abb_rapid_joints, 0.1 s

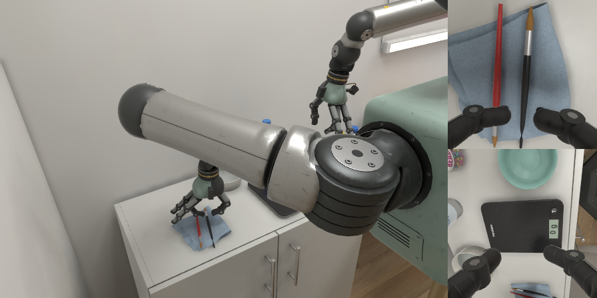R joints 131 38 -123 115 -61 20 -13, 519 -161 1054, 14 14 -98, -99 2 -14, 40, tips 0 -29 145, 23 103 129, 0 28 146, -23 102 129. L joints 103 35 -125 98 -64 3 -137, 545 245 851, 4 7 -100, -30 -95 -8, 18, tips 0 19 129, 23 -102 129, 0 -17 131, -23 -103 129. Torso joints 728. Camera -175 542 1510, 78 -39 -49, -48 -88 -5
T_ROB_R: MoveAbsJ [130.9,38.3,-123.0,115.3,-60.7,19.9,-13.1], vmax, fine, tool0;
T_ROB_R: g_MoveTo 39.7;
T_ROB_R: Set_thumb [0.0,-29.5,144.7];
T_ROB_R: Set_index [23.0,102.7,129.0];
T_ROB_R: Set_middle [0.0,27.9,146.3];
T_ROB_R: Set_ring [-23.0,102.3,129.2];
T_ROB_L: MoveAbsJ [103.0,34.8,-125.5,97.8,-63.5,2.8,-136.6], vmax, fine, tool0;
T_ROB_L: g_MoveTo 18.2;
T_ROB_L: Set_thumb [0.0,18.6,128.7];
T_ROB_L: Set_index [23.0,-102.4,129.4];
T_ROB_L: Set_middle [0.0,-17.3,130.7];
T_ROB_L: Set_ring [-23.0,-102.6,128.8];
Set_torso [728.4];

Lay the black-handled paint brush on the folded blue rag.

T_ROB_R: g_MoveTo 39.2;
T_ROB_R: Set_thumb [0.0,-29.4,144.8];
T_ROB_R: Set_index [23.0,102.9,128.8];
T_ROB_R: Set_middle [0.0,27.5,146.2];
T_ROB_R: Set_ring [-23.0,102.6,128.9];
T_ROB_L: MoveAbsJ [107.6,36.4,-123.8,99.9,-67.8,6.4,-136.2], vmax, fine, tool0;
T_ROB_L: Set_thumb [0.0,19.1,128.8];
T_ROB_L: Set_index [23.0,-102.3,129.6];
T_ROB_L: Set_middle [0.0,-16.9,130.6];
T_ROB_L: Set_ring [-23.0,-102.5,128.9];
